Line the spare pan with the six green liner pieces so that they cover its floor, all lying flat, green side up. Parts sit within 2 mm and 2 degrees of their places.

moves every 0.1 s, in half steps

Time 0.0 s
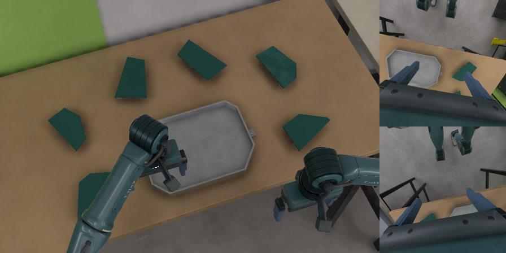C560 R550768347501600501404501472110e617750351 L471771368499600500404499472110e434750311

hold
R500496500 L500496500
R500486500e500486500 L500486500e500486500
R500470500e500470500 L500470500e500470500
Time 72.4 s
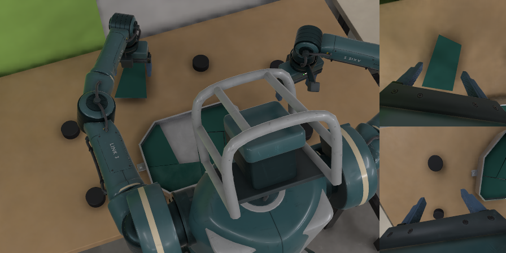C560 R561798444500600501409501459086e633748419 L446819477501600499600499493094e435754403

L503526499
L502516501
L499508502
L500506500
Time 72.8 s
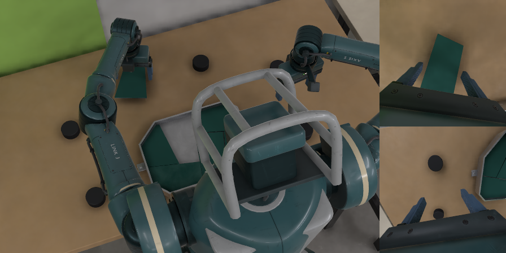C560 R561798444500600501409501459086e633748419 L446823477501600499600499493094e436756403

hold
hold
hold
L500500500501500498481
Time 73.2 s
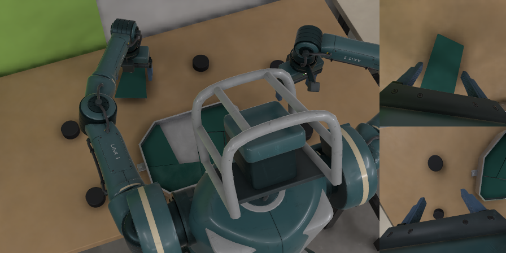C560 R561798444500600501409501459086e633748419 L446823477501600499600499493094e436756403

hold
hold
hold
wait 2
L500490500500500500496
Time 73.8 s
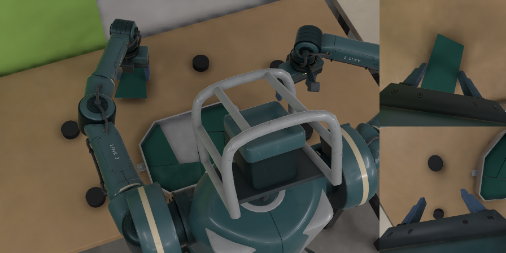C560 R561798444500600501409501459086e633748419 L446823477501600500600499493078e435756403

L500476500500502500500
L502460496500506500500
L506454489500514500500
L512458479499528502500
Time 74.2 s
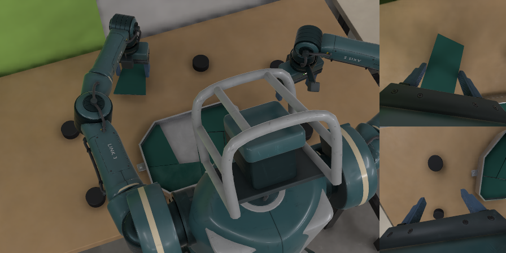C560 R561798444500600501409501459086e633748419 L447817476501600500599499488078e433753402

L517468468499544502500
L527478455498564499500
L535486444498578499500
L541494438498588499500
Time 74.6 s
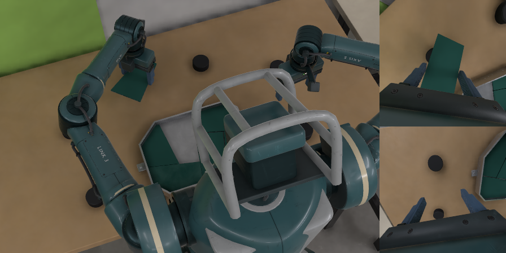C560 R561798444500600501409501459086e633748419 L452812467500600499586499448078e425748398

L543498435500594500500
L543500435498596499500e470488476
L546500434498596499500
L545502436498596499500
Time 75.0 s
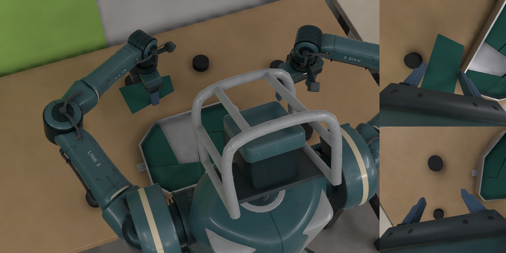C560 R561798444500600501409501459086e633748419 L462811454500600499533499406078e419746393

L542502436500594500500
L543500435500594500500
L547500435498596499500
L546500434497596501500
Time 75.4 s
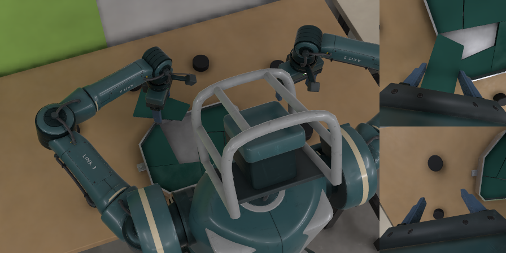C560 R561798444500600501409501459086e633748419 L471812441499600500465499406078e416746390

L543502435497594501500e496496495
Re500496500 L541506438500590500500e501496498
L538510443500584500500e504500502
R500498500 L532518454498568499500
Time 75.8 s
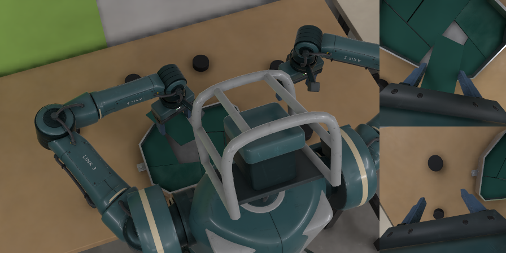C560 R561798444500600501409501459086e633748419 L480813428498600500416499446078e416746390

L525524463498552499500
L515526476500534500500
L508522486500518500500
L503518495
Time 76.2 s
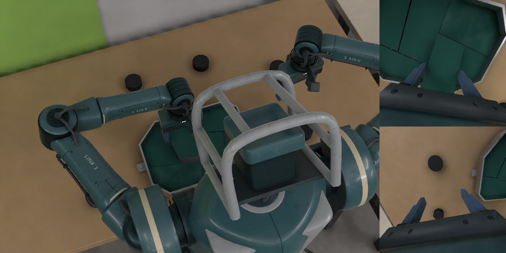C560 R561798444500600501409501459086e633748418 L484818422499600500404499471078e416749391

L501514498500502500500
L500510500
hold
hold
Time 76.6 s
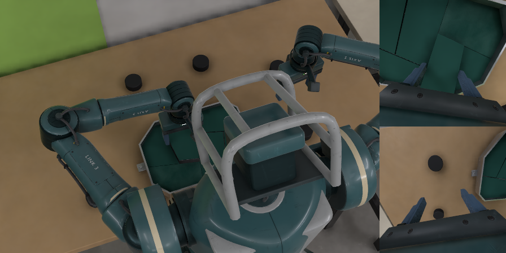C560 R561798444500600501409501459086e633748418 L484820422499600500404499472078e416750391

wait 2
L503502499
L504506497
L503510499
L499512502
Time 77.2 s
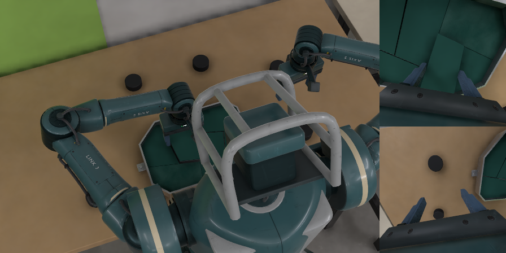C560 R561798444500600501409501459086e633748418 L485822421499600500404499472078e417751392

L498512504
L500510504
L501508503
L500508500
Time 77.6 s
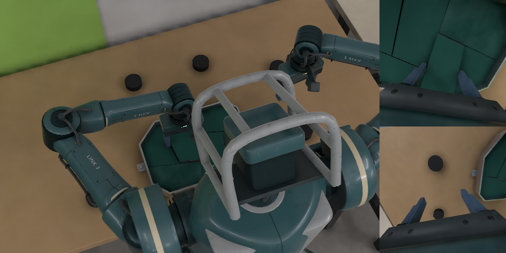C560 R561798444500600501409501459086e633748418 L485824422499600500404499472078e417752392

L500506500
L500504500
L500502500
hold
hold
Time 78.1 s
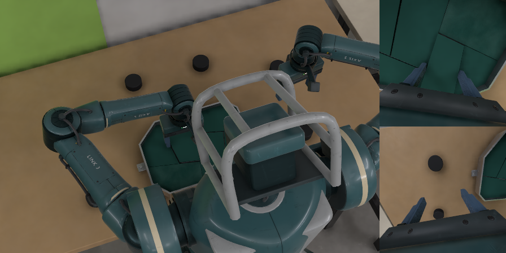C560 R561798444500600501409501459086e633748418 L484825422499600500404499472078e417753392

hold
hold
L500500500500500500514
L500500500500500500507
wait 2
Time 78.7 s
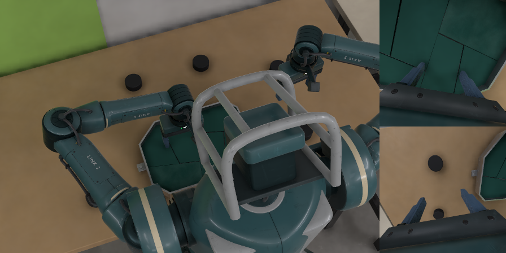C560 R561798444500600501409501459086e633748418 L484825422499600500404499472085e417753392

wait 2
L500492500500500500525
L498482499
L492466498
L483454493
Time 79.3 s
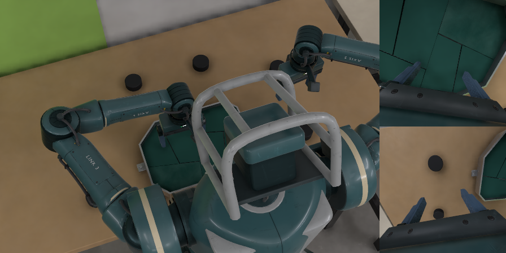C560 R561798444500600501409501459086e633748418 L484822422499600500404499472102e416751391

L466440488
L447432484
L439424482e453458444
L437422481e455460441
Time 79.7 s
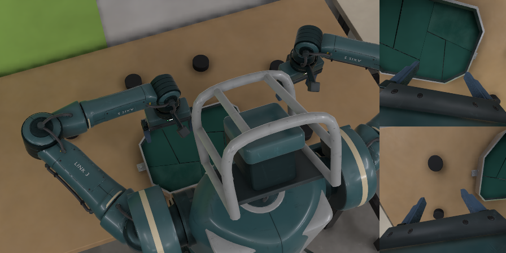C560 R561798444500600501409501459086e633748418 L474808419499600501404499472110e408744383

L437426481e458466440
L438434484
L451444489
L470454493
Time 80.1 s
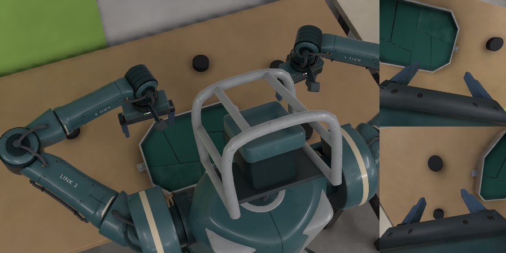C560 R561798443500600501409501459086e633747418 L462793415499600501404499472110e401738371

L489472496
L496486498
L500494500
hold
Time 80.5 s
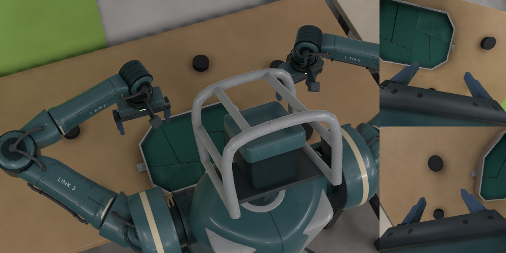C560 R561798444500600501409501459086e633747418 L461789415499600500404499472110e400737369

hold
L500500500
hold
hold
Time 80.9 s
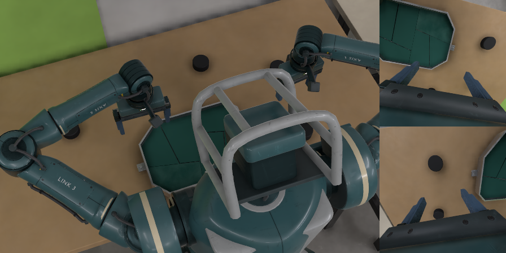C560 R561798444500600501409501459086e633747418 L461789415499600500404499472110e400736369

hold
hold
hold
hold
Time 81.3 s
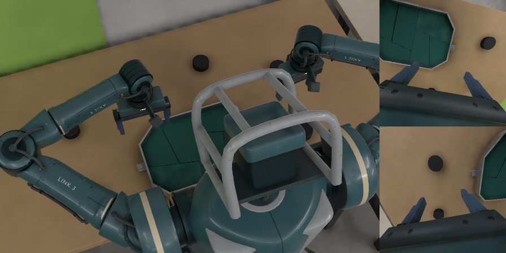C560 R561798444500600501409501459086e633747418 L461789415499600500404499472110e400736369

done
